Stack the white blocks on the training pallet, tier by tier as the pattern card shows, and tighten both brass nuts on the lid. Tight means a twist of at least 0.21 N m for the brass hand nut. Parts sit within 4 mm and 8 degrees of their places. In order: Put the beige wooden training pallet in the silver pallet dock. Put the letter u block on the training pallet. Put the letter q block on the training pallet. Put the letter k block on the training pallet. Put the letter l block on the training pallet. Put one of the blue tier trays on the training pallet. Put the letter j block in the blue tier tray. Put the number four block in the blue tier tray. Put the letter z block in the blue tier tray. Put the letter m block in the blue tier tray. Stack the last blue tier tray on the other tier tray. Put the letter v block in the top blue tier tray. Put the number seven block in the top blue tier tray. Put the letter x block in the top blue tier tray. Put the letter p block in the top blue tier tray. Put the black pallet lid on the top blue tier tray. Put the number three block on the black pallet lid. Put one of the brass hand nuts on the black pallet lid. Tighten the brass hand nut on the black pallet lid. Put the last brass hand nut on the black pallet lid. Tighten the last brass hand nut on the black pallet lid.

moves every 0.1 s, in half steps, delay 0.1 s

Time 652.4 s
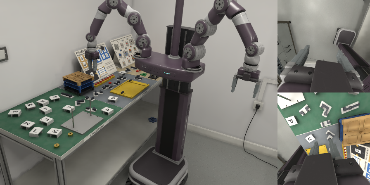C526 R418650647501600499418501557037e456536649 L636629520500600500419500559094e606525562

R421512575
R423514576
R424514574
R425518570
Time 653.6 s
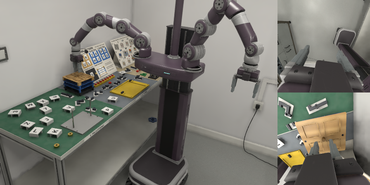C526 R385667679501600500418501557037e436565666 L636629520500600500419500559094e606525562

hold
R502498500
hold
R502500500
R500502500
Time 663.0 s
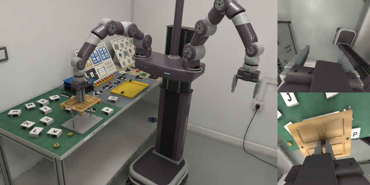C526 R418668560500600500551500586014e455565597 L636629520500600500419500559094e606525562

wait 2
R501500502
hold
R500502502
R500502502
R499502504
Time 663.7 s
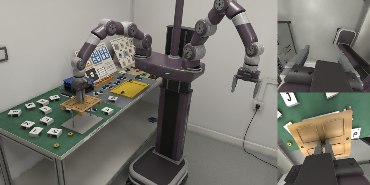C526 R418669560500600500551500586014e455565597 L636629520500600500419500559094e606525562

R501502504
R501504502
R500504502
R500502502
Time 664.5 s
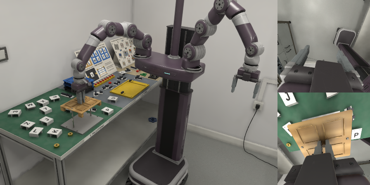C526 R418671560500600500551500586014e455567596 L636629520500600500419500559094e606525562

R500508502
R499508504
R499508504
R500510502
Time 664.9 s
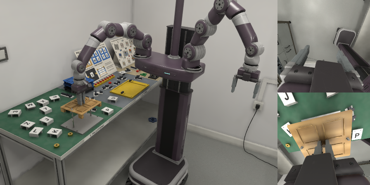C526 R418673560500600500551500586014e454569596 L636629520500600500419500559094e606525562

R500510502
R500508502
R501510502
R501510502
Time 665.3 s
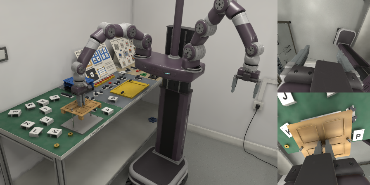C526 R418676560500600500551500586014e454571596 L636629520500600500419500559094e606525562

R501510502
R500508502
R500508502
R500508502
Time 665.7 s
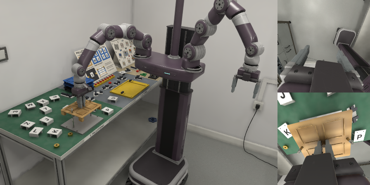C526 R418678560500600500551500586014e453573595 L636629520500600500419500559094e606525562

R500510502
R500510502
R501510502
R501510504
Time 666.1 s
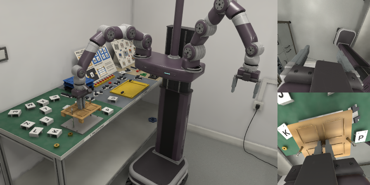C526 R418681560500600500551500586014e453575595 L636629520500600500419500559094e606525562

R500510502
R500508502
R500508502
R501510502
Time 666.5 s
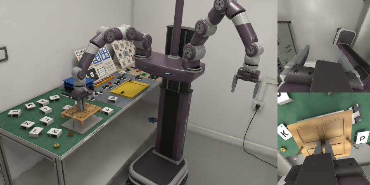C526 R418683560500600500551500586014e453577595 L636629520500600500419500559094e606525562

R501510502
R501508502
R500508502
R500510502
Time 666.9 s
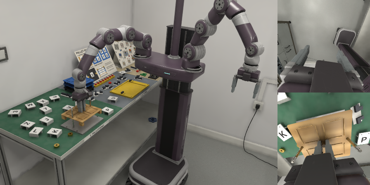C526 R418686560500600500551500586014e452578594 L636629520500600500419500559094e606525562

R500510502
R500508502
R500508502
R501510502
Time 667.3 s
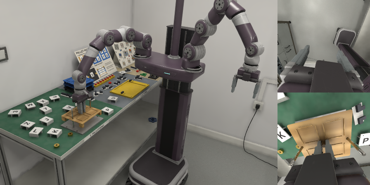C526 R418688560500600500551500586014e452580594 L636629520500600500419500559094e606525562

R501510502
R500508502
R500508502
R500510502
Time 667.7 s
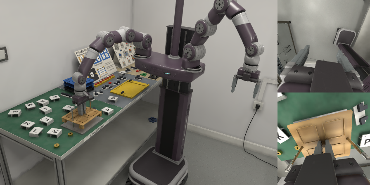C526 R418691560500600500551500586014e452583594 L636629520500600500419500559094e606525562

R501510502
R501508502
R501508502
R500508502
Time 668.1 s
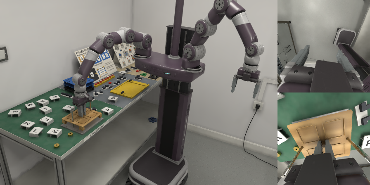C526 R418693560500600500551500586014e452585593 L636629520500600500419500559094e606525562

R500510502
R499508504
R500506502
hold
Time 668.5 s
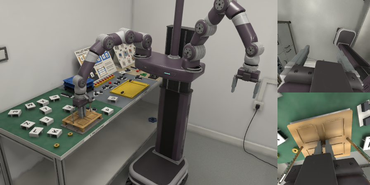C526 R418696560500600500551500586014e451587593 L636629520500600500419500559094e606525562

R501502502
R501504502
R501506502
R500498502
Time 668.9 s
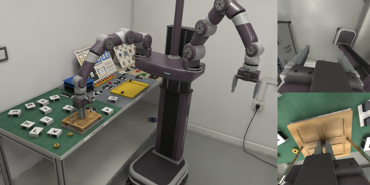C526 R418696560500600500551500586014e451587593 L636629520500600500419500559094e606525562

hold
hold
R501498502
hold
hold
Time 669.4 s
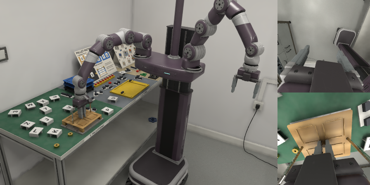C526 R418696560500600500551500586014e451587593 L636629520500600500419500559094e606525562

R501498502500500500516
hold
hold
hold
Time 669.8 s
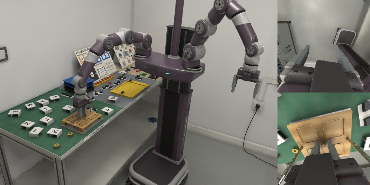C526 R418696560500600500551500586030e452587593 L636629520500600500419500559094e606525562

hold
R499492504
R499484504
R500474502
R502466500
R501458502
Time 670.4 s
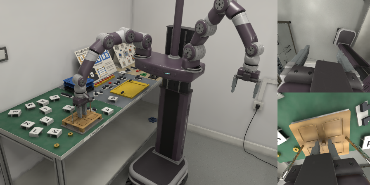C526 R418693560500600500551500586030e452584594 L636629520500600500419500559094e606525562

R501454502
R500458502
R500466502
R500476502
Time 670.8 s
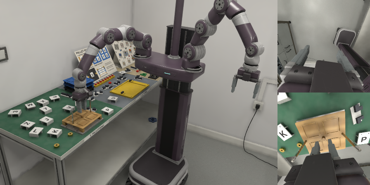C526 R418684560500600500551500586030e453577594 L636629520500600500419500559094e606525562

R501486502
hold
hold
hold
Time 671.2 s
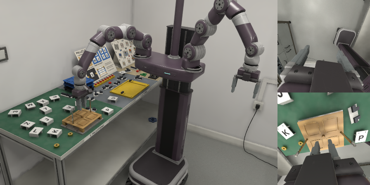C526 R418681560500600500551500586030e453574595 L636629520500600500419500559094e606525562

R499490504500500500538
R499480504
R500464502
R501448504
R507436520
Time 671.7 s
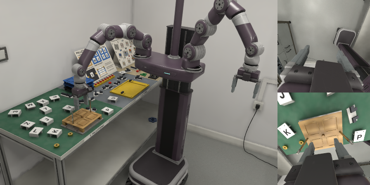C526 R418677560500600500551500586068e454571596 L636629520500600500419500559094e606525562

R517434539
R530452567500496500500
R542478589500494500500
R543494598502490499500
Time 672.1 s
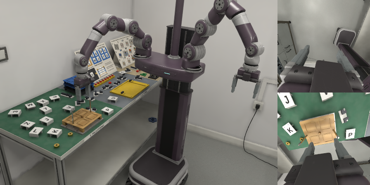C526 R422665568499600499550501587068e457557601 L636629520500600500419500559094e606525562

R543502598502488499500
R546508596502488499500
R548512595502490499500
R550516595500488498500
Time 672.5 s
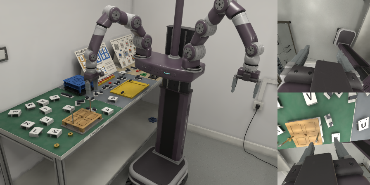C526 R433665590499600500542501591068e460547613 L636629520500600500419500559094e606525562

R553518594500488498500
R553524592502488500500
R552528587502488500500
R552530587502488499500
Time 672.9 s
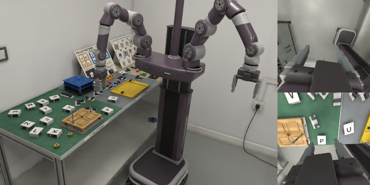C526 R443669607499600499535501594068e460545619 L636629520500600500419500559094e606525561

R551530585500488498500
R551538585500490500500e470530538
R548546580500492500500
R541560568502494500500
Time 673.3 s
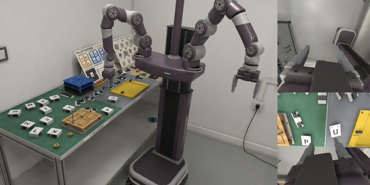C526 R454676625500600499526501596068e456549626 L636629520500600500419500559094e606525561

R531570549
R519568532
R510560517
R504550507
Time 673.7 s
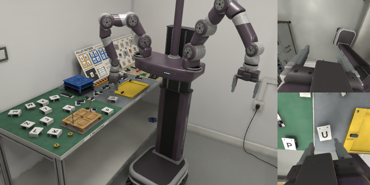C526 R461690636500600499524501597068e447564633 L636629520500600500419500559094e606525561

R501540504
R501534502
R501528502
R500522502
